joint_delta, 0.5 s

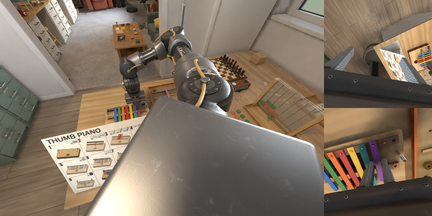R joints 79 65 -103 107 -70 -11 3, 417 -451 851, 0 0 -100, -79 -62 0, 19. L joints 128 -11 -144 43 -83 68 129, 624 108 1249, 0 0 -100, 0 -100 0, 110. Torso joints 777. Head -66 52. Camera 81 -69 1466, 25 -56 -79, -91 -41 0

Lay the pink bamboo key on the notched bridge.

R527511513520465516514500 L500499498499501502500500 E501500
